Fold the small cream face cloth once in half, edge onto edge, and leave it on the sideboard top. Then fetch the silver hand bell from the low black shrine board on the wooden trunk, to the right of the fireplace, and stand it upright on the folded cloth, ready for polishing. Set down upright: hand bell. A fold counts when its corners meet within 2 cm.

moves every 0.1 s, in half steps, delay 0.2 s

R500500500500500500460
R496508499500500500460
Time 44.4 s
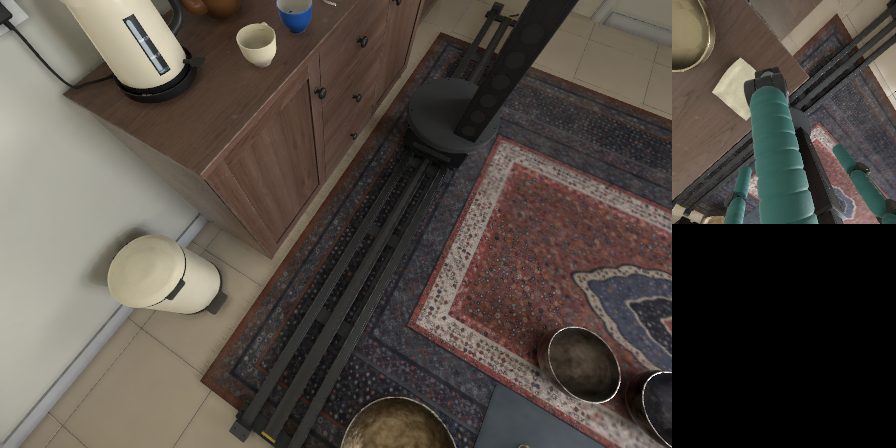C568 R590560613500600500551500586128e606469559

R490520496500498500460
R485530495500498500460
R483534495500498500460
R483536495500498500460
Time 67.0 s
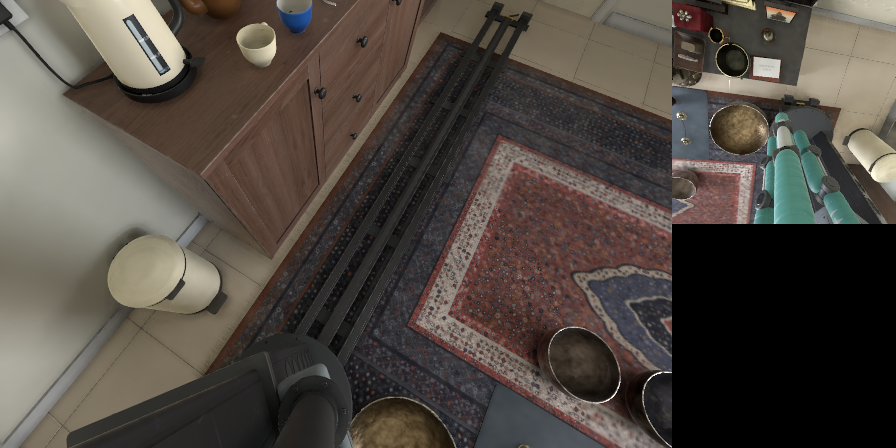C568 R461600082499600500407499464025e467506136

R474566471
R474580463
R474586459
R474590461
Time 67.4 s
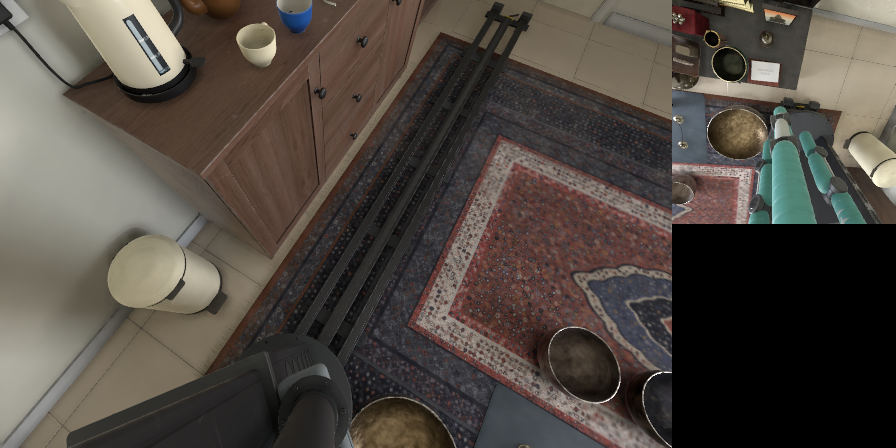C568 R458611077499600500407499464045e465507127

R471590467
R469588466
R470586464
R468584460
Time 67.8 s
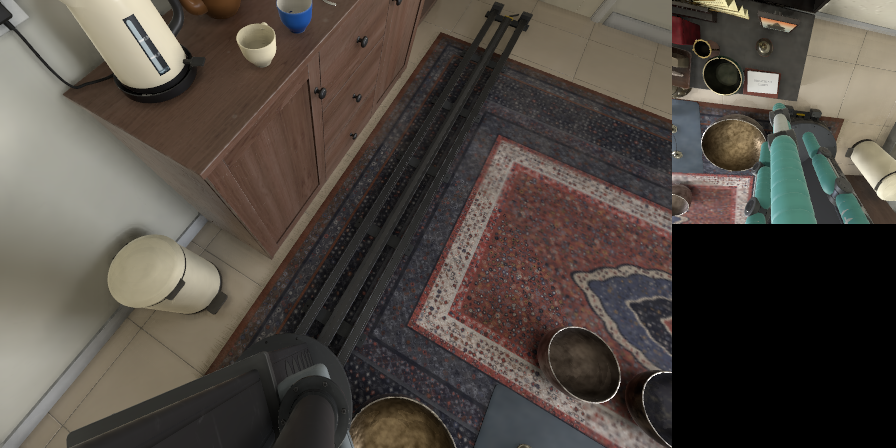C568 R452631069499600501407500464050e460515109

R467584458
R468584460
R468584460
R466584460
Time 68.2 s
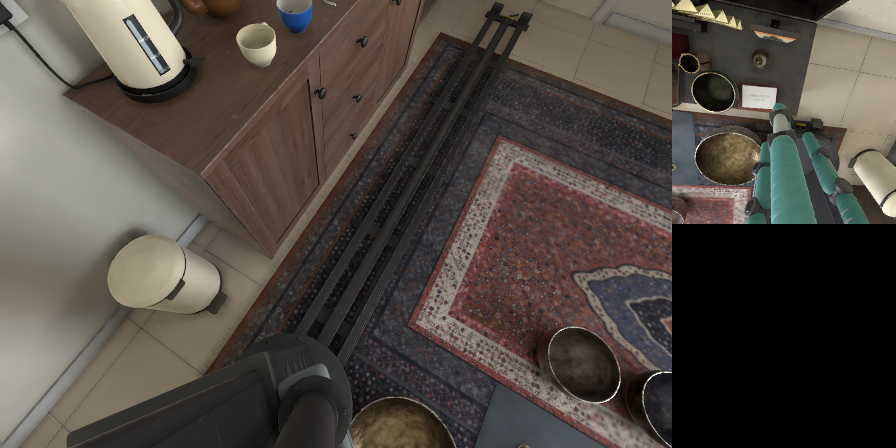C568 R445650061499600501407500464050e453528093

R466586460
R470590460
R472590461
R471586458
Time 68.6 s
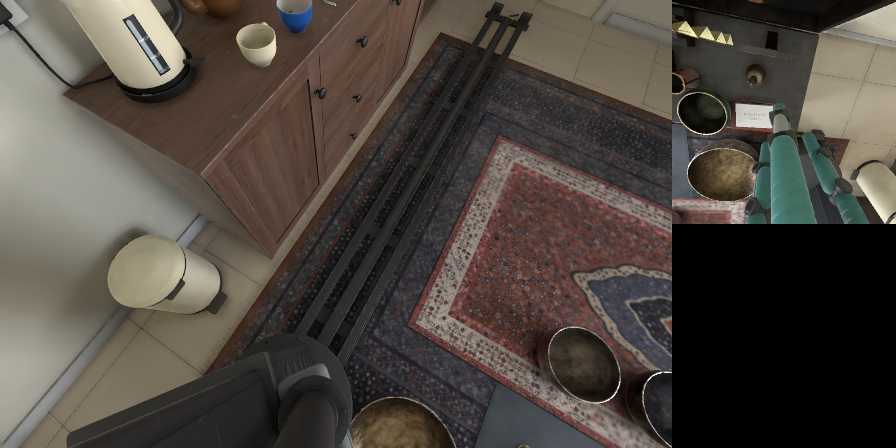C568 R438669052500600501407500464050e447545082

R467578454
R467572456
R468566460
R475550469
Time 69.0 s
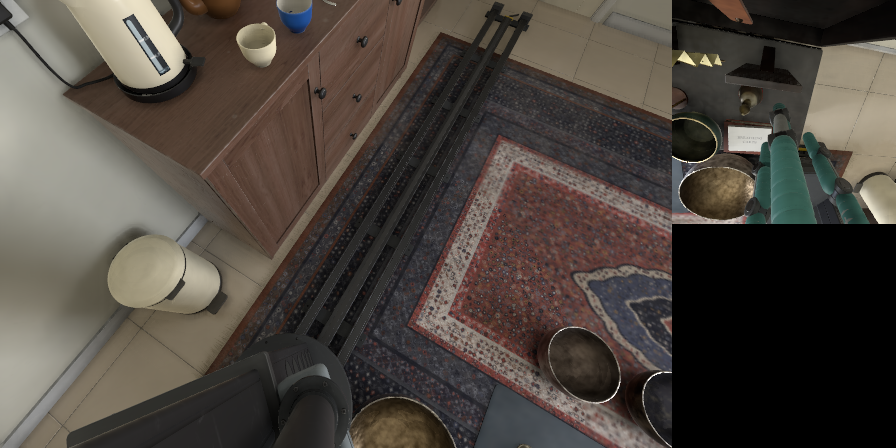C568 R432688043500600501407500464050e442567076

R483532479
R492514488
R497504495
hold
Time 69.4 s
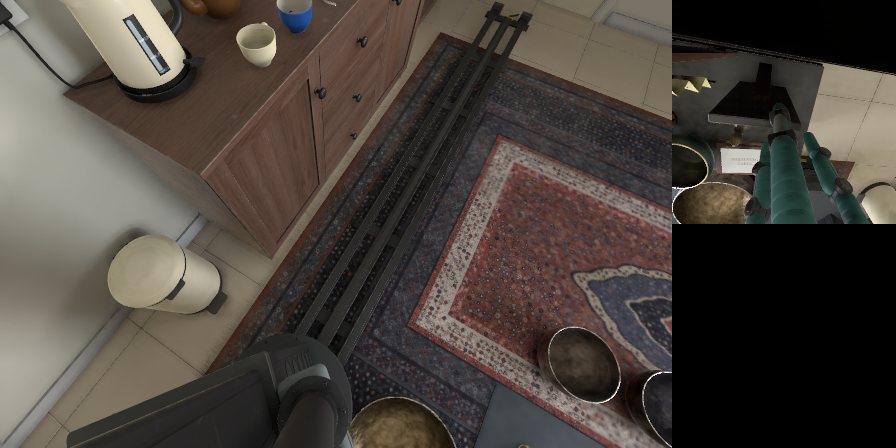C568 R427699037500600501407500464050e439583076

hold
R514506502
R532512505
R553516511
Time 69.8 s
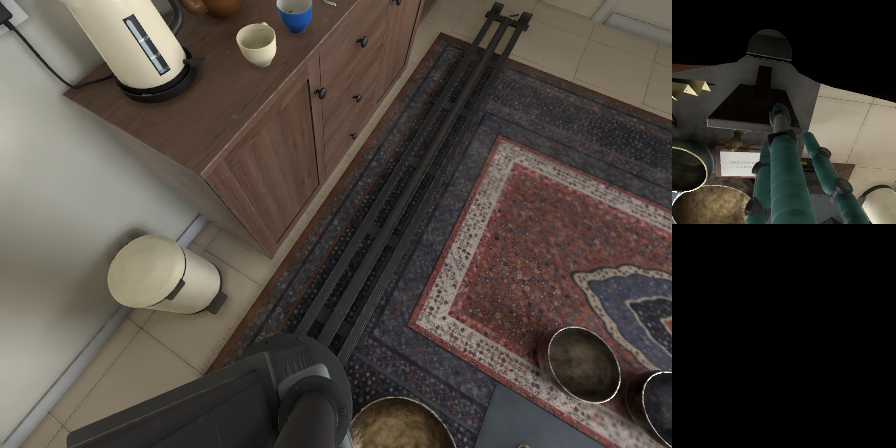C568 R427699036499600500407499464050e439583076

R570520518
R584526520
R586534519
R562552515
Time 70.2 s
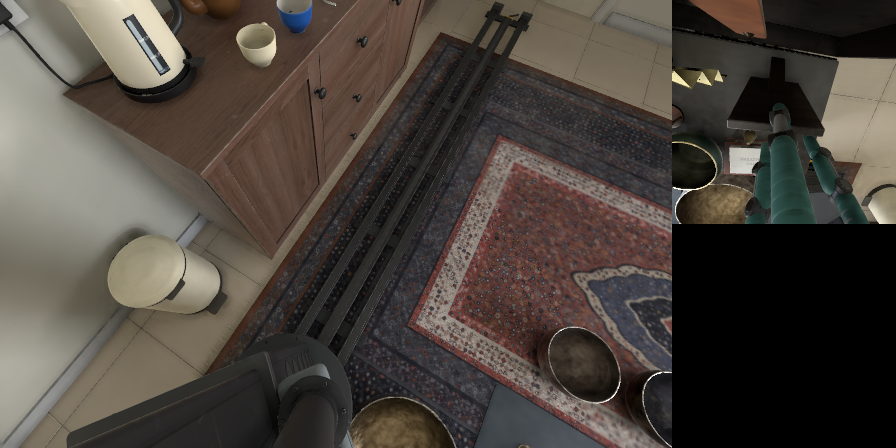C568 R437703039499600500407499464050e446583075

R533566512
R513562504
R506546501
R502538500
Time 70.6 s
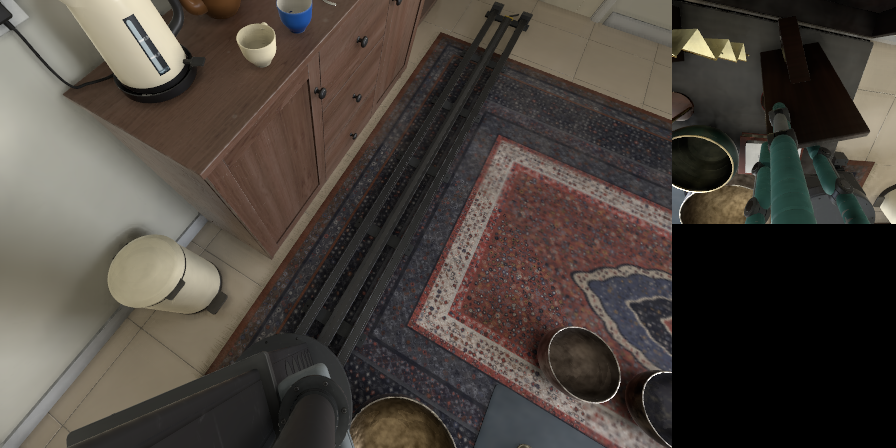C568 R451714042499600500407499464051e455590074

R500532500
hold
R499508504
hold
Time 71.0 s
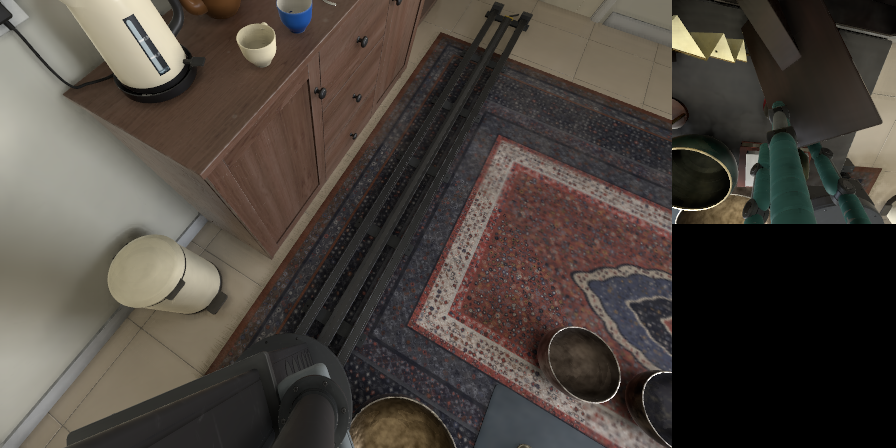C568 R452722042499600498407499464055e456600076

R499504504504500501505
hold
hold
hold
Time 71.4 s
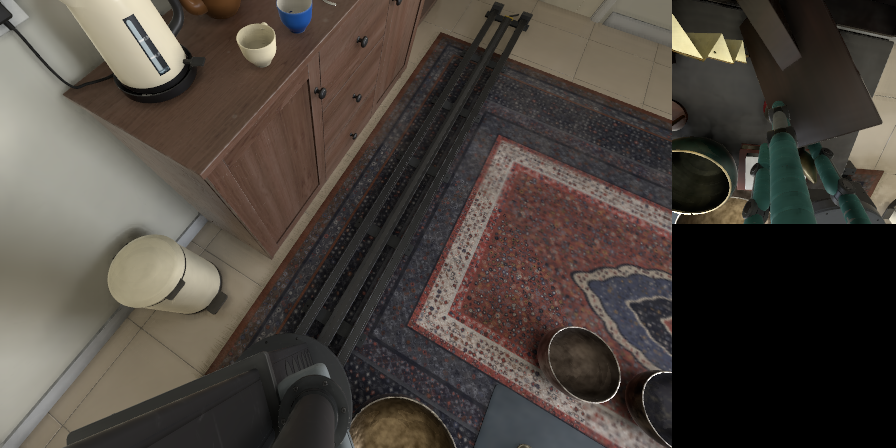C568 R451722042499600497407498464055e456600076

hold
hold
hold
hold
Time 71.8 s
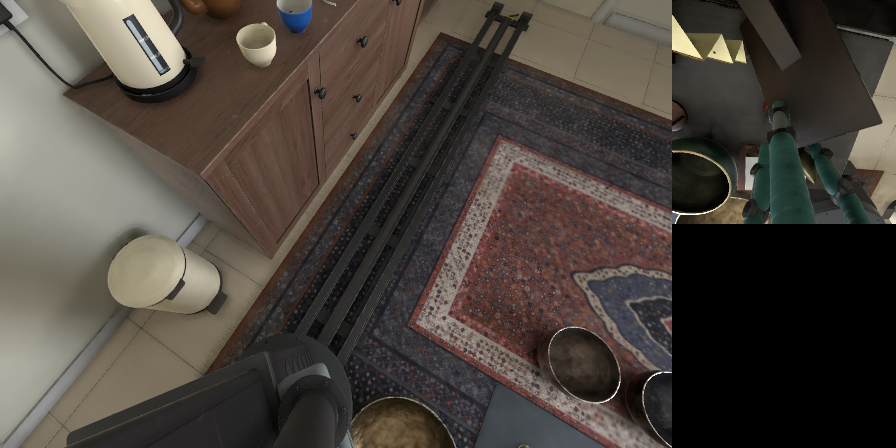C568 R451722042499600497407498464055e456600076

hold
hold
hold
hold
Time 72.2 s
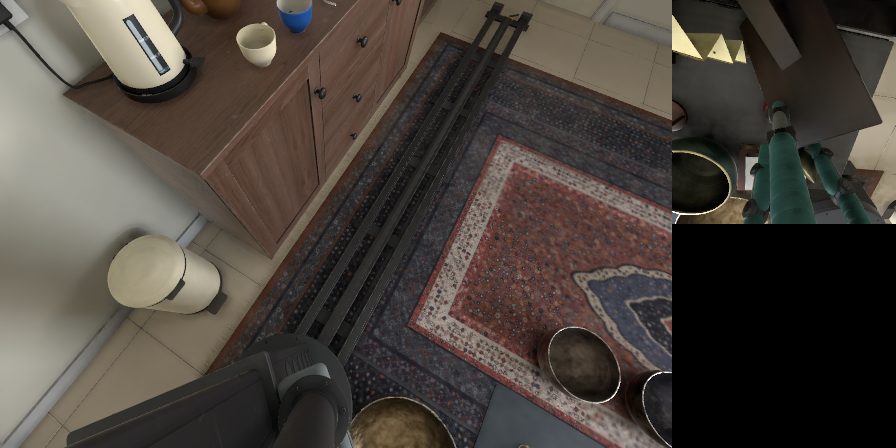C568 R451722042499600497407498464055e456600076

hold
hold
hold
hold
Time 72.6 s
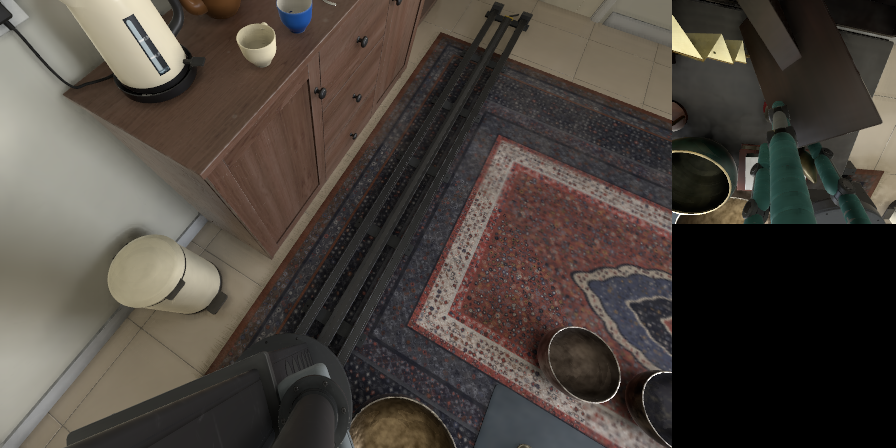C568 R451722042499600497407498464055e456600076

hold
hold
hold
hold
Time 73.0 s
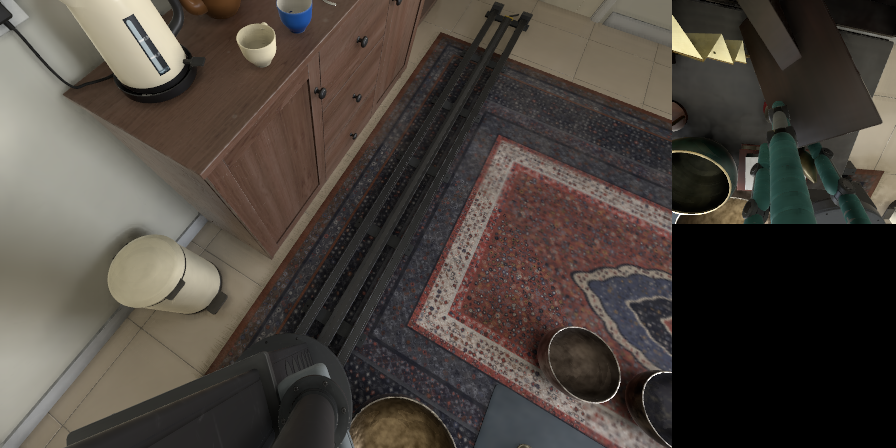C568 R451722042499600497407498465055e456600076

hold
hold
hold
hold
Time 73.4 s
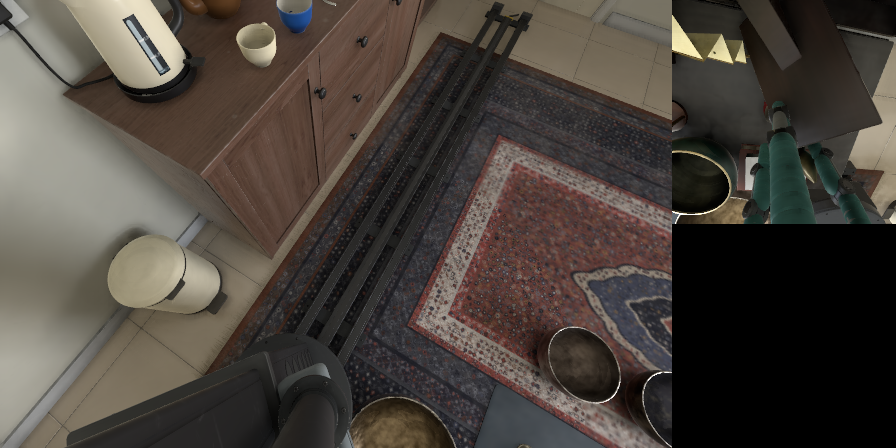C568 R451722042499600497407498465055e456600076

R499500504
R500498502
R498496502
R497494504
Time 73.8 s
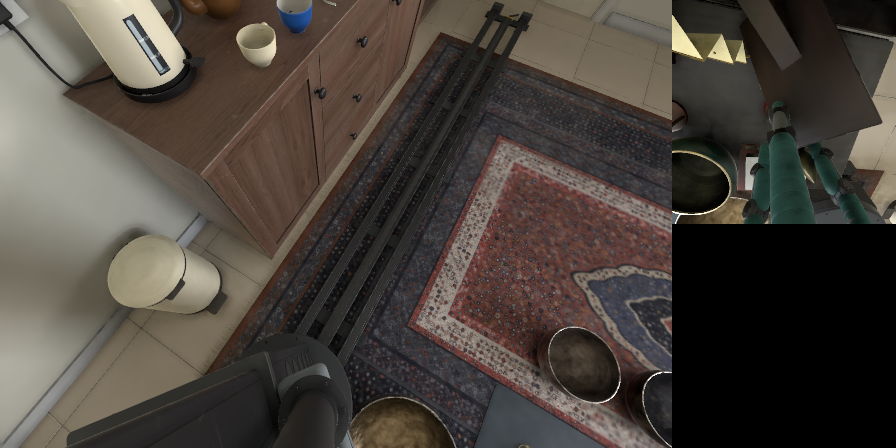C568 R452722042499600497407498465055e456600076

R496494501
R496494501
hold
hold
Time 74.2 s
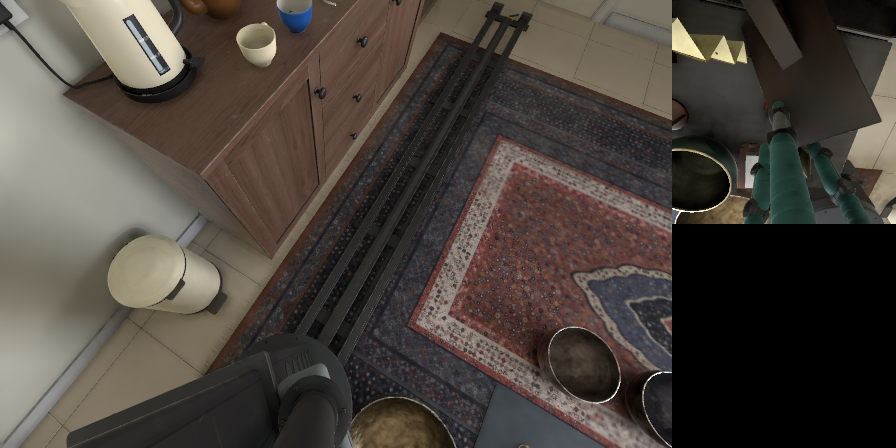C568 R451721042499600498407499464054e456599076

hold
hold
hold
hold
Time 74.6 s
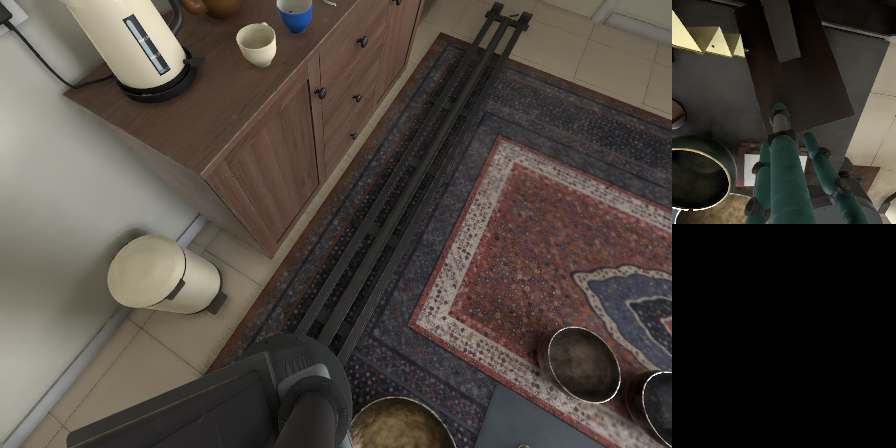C568 R451721042499600500407499464050e456599076

hold
hold
hold
hold
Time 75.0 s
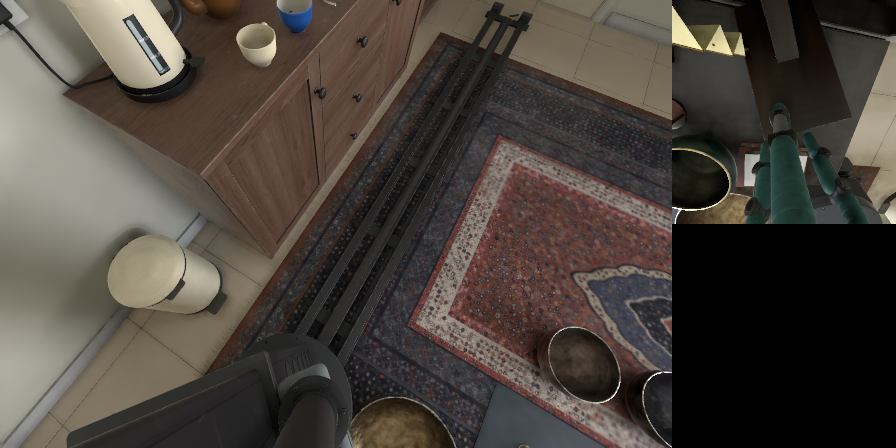C568 R451721042499600499407499464050e456599076

hold
hold
hold
hold
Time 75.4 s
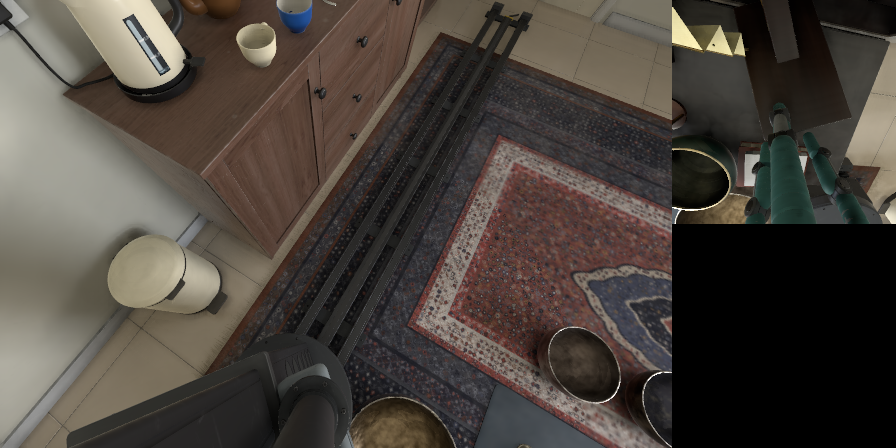C568 R451721042499600499407499464050e456599076

hold
hold
hold
hold
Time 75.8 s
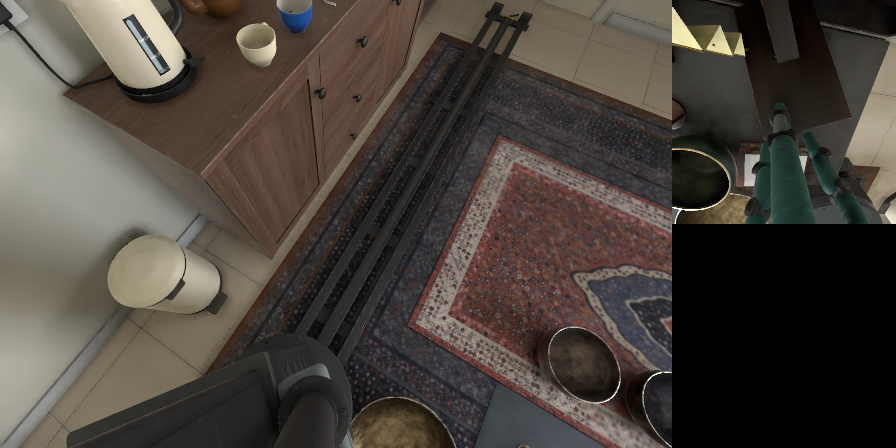C568 R451721042499600499407499464050e456599076

hold
hold
R504492501
R506482503
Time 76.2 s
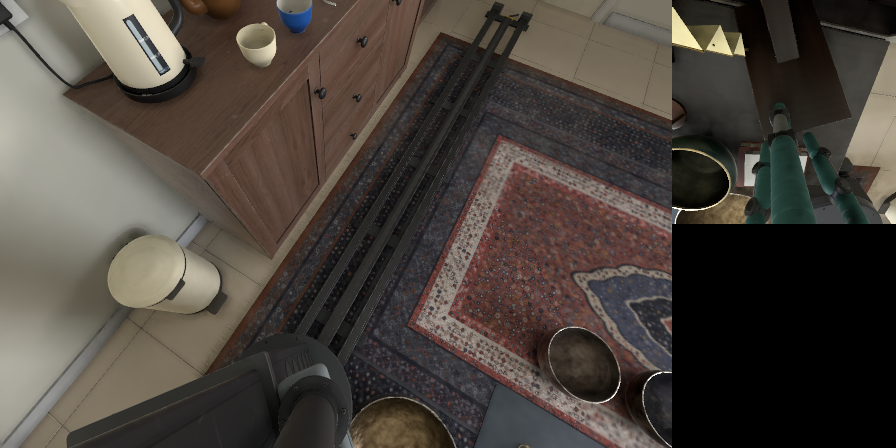C568 R451721042499600499407499464050e456599076

R504474503
R502470502
R502468502
R500468500
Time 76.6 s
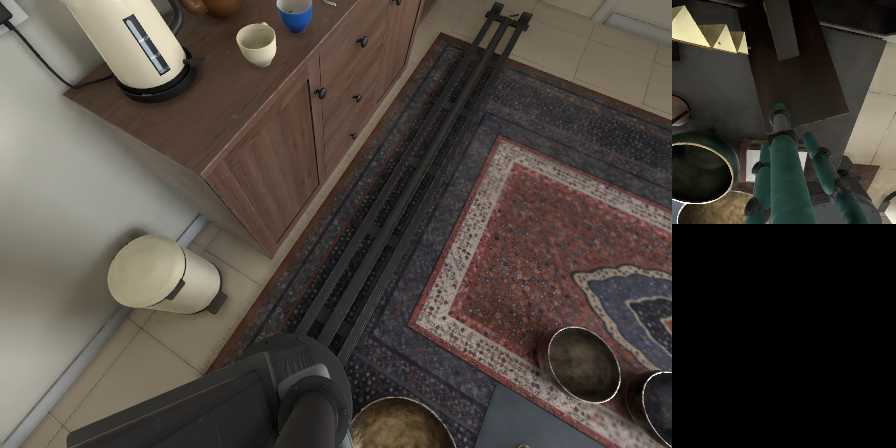C568 R452717042499600499407499464050e456594075

R498468500
R498468502
R498468502
R500468502
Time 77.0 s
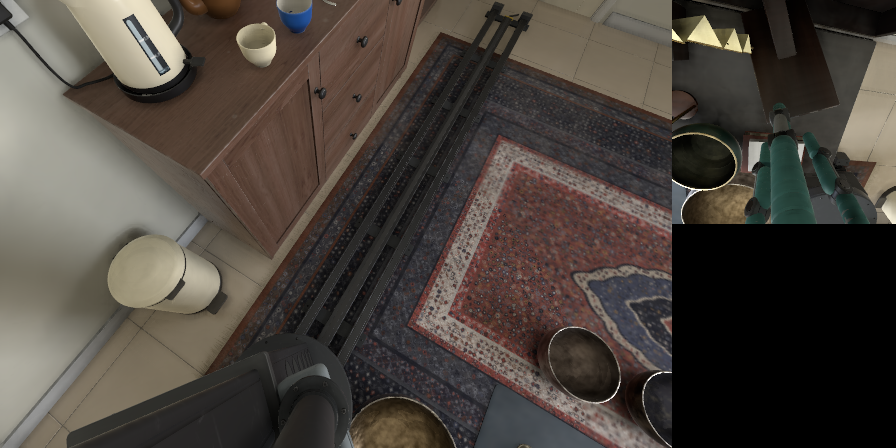C568 R452710042499600499407499464050e456586073

R500470502
R502472500
R502478500
R502484500
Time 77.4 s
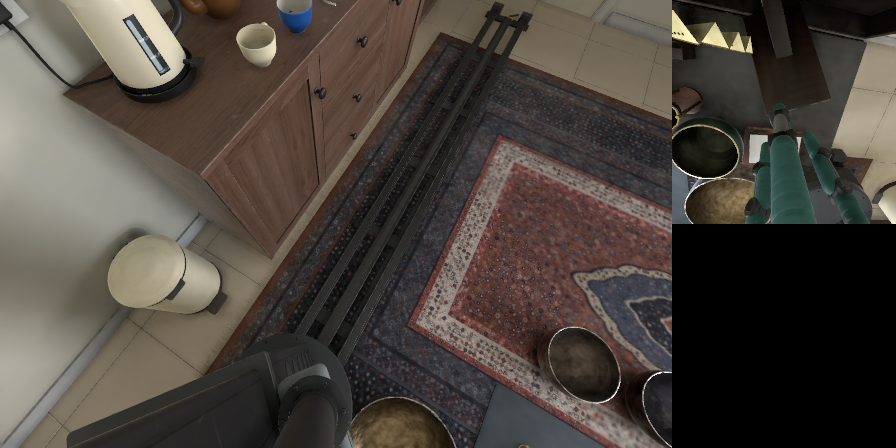C568 R451703043499600499407499464050e456579073

hold
R502498500
hold
R500500500
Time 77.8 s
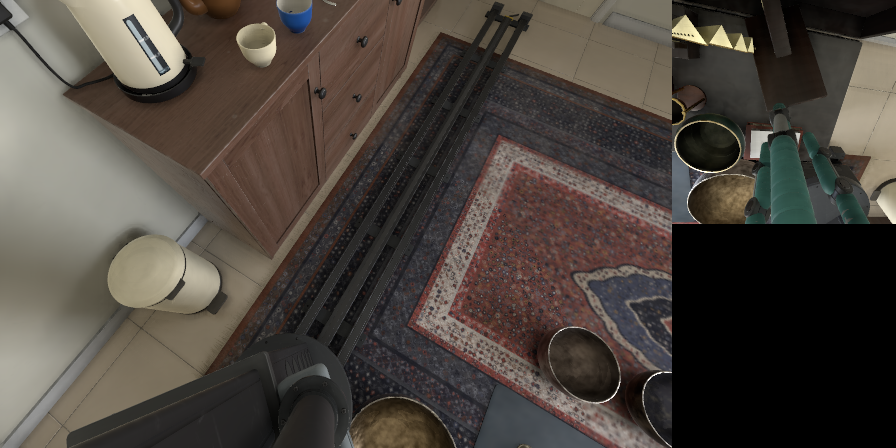C568 R452700043499600499407499464050e456575073

R498500500500500500494
R493502505492500501500
R486504512481500503500
R482504521471500505500
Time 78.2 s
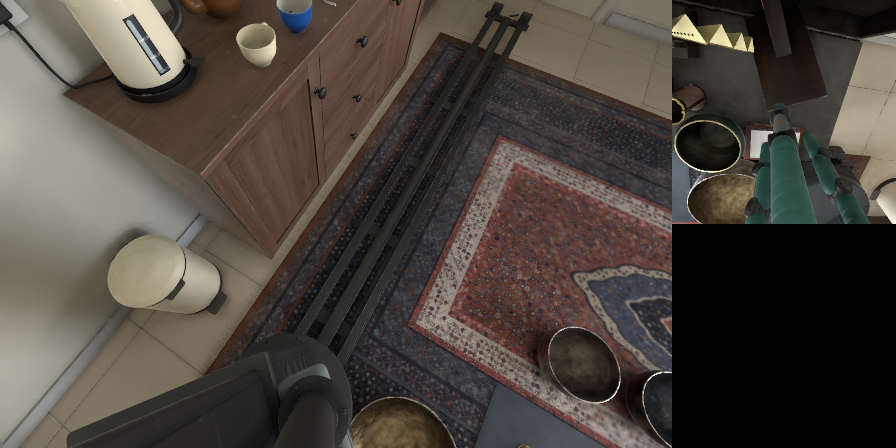C568 R452700043499600499407499464049e456575073

R481504529467500504500
R478502533464498506500
R473500530462500506500
R475502526464500506500
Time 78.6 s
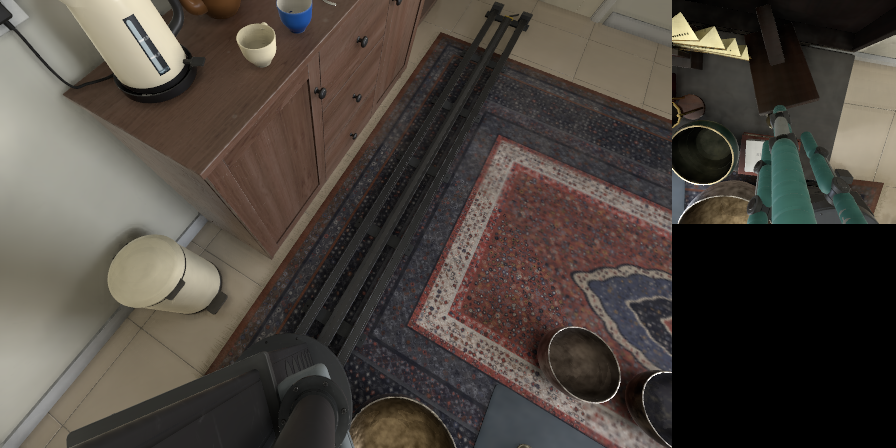C568 R448701048496597477407488466044e454571075

R480506525464500506500
R484512524462498506500
R486516522462498506500
R491524519462498506500
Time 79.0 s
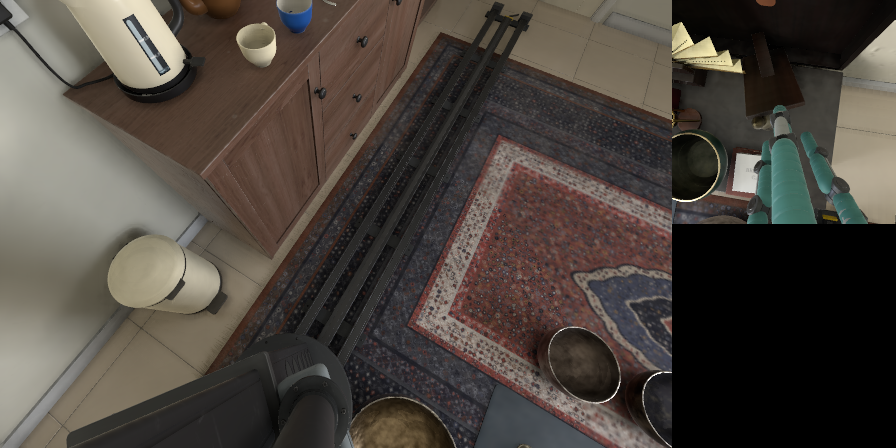C568 R443701054492587451408476471044e445577079

R493528515462500506500
R494530513462500506500
R493530507462498506500
R494536499469498505500
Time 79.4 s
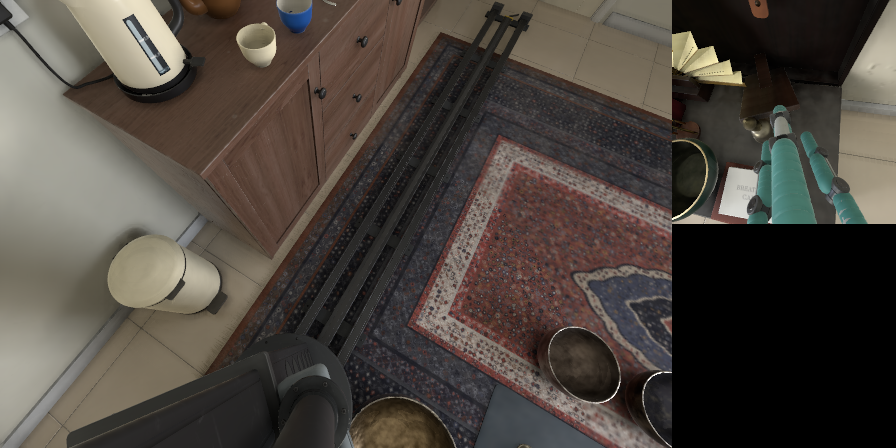C568 R441707059490570429409465479044e434599089

R493540493477500504500
R496536485487500502500
R495528481
R498516486
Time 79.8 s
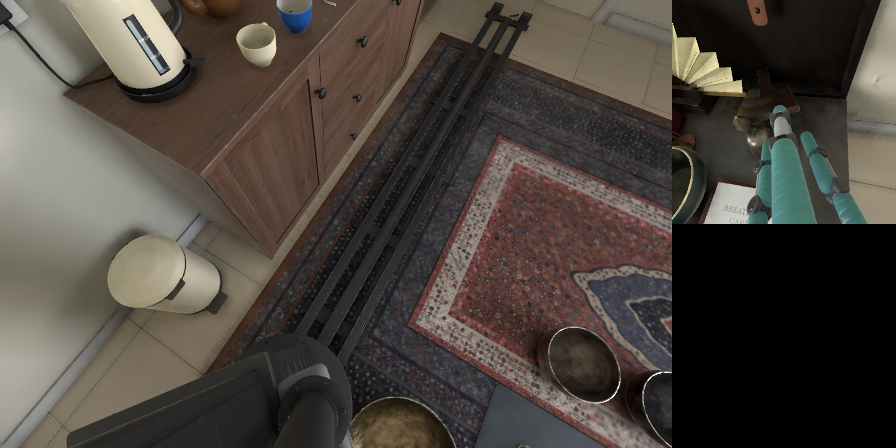C568 R439715058488553416410458486044e432620102

hold
R500500500
hold
R498500498
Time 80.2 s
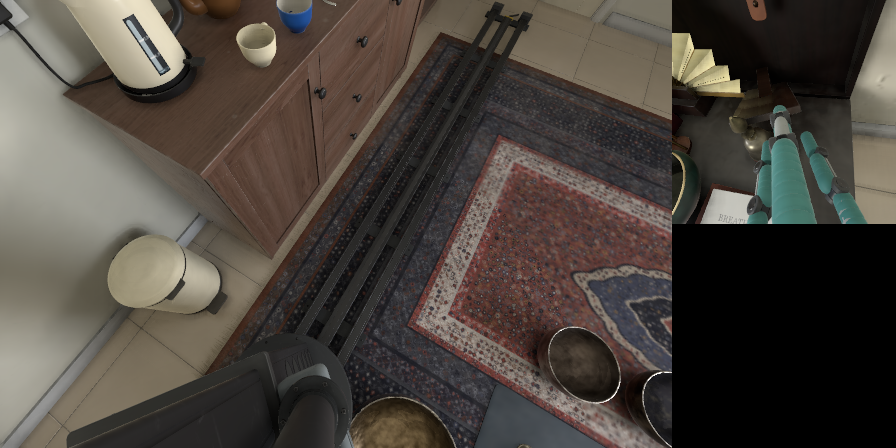C568 R439718056488553416410458487044e435623103

R497506491
R498512486
R499512484
R497512483
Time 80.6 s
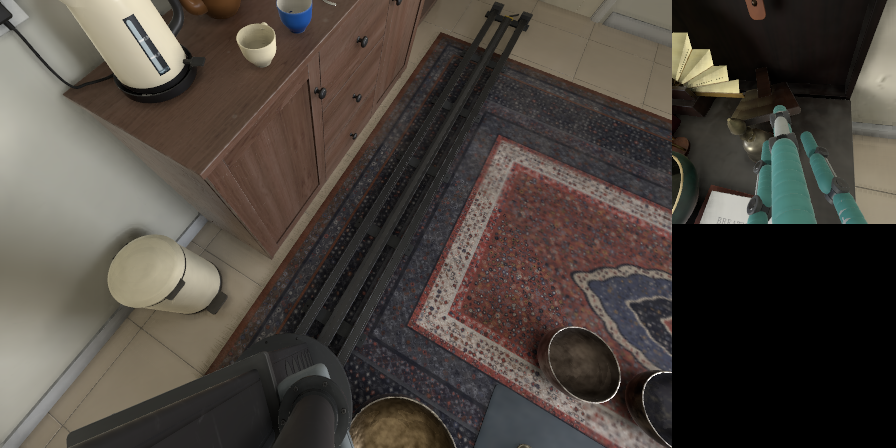C568 R439719054488553416410458486044e435623103

R497512481
R497512479
R497512483
R498512486
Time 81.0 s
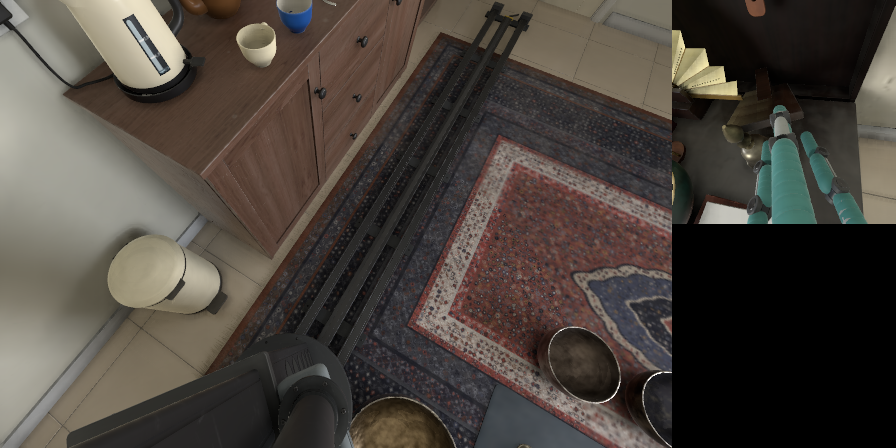C568 R438721050488553416410458486044e438625102

R496512485
R499510484
R497510483
R497510483
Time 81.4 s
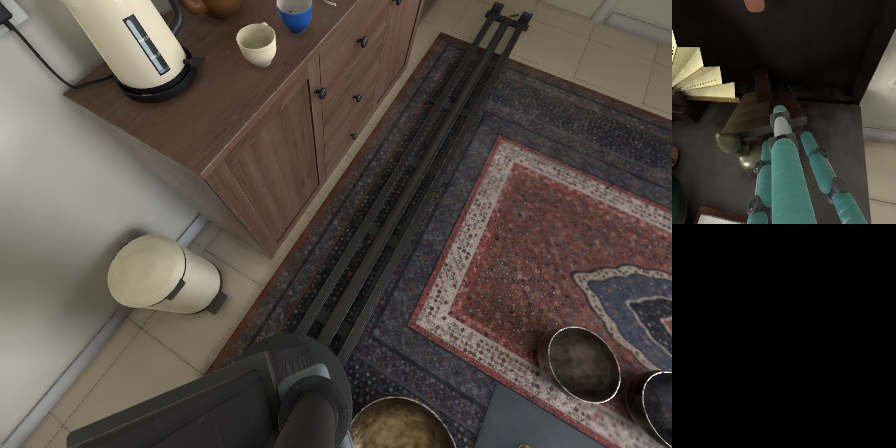C568 R438724047488553416410458486044e441627102

R499510484
R499512484
R499510484
R498508486
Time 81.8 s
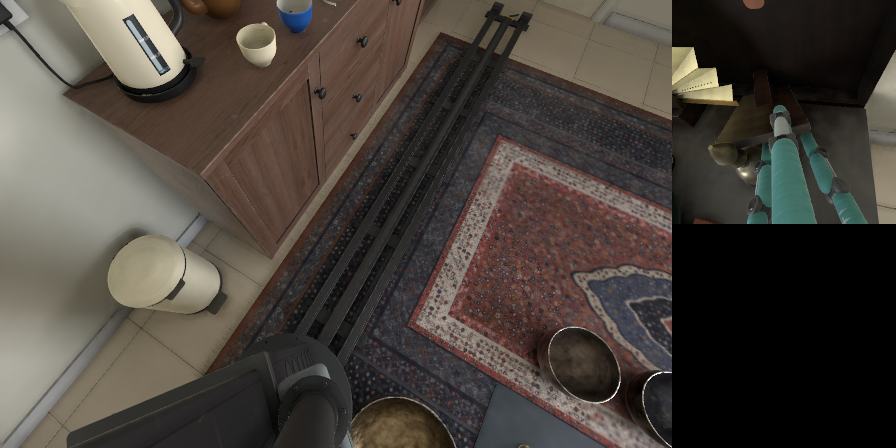C568 R437726043488553416410458486044e444628102

R500506490
hold
hold
hold
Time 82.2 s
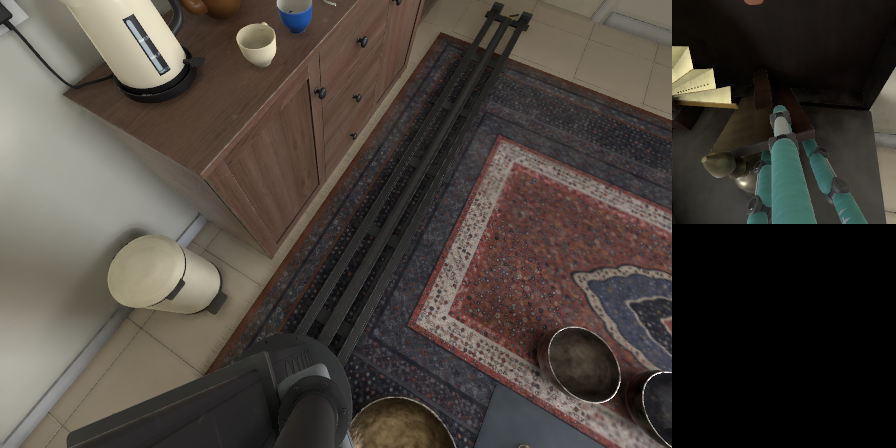C568 R437728040488553416410458486044e446630102

R498496500500500502460
R498494498500500502460
R498496498500500500460
R500500498500500500462
R500500500
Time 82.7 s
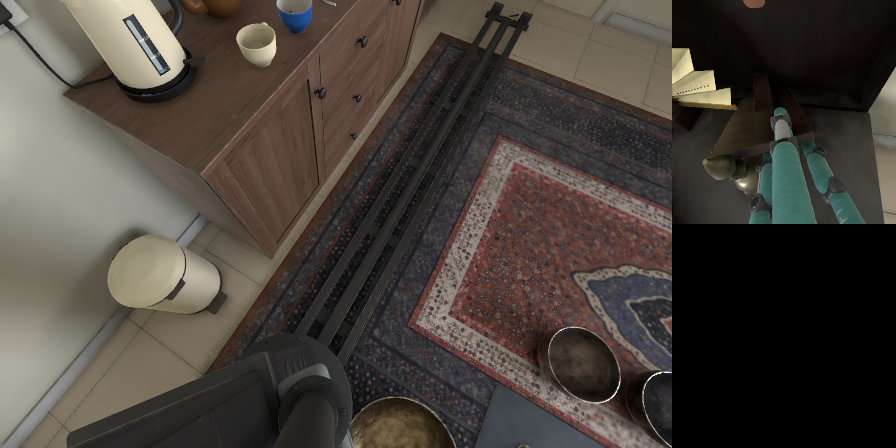C568 R437727040488553416411457486034e446630102

hold
hold
hold
hold
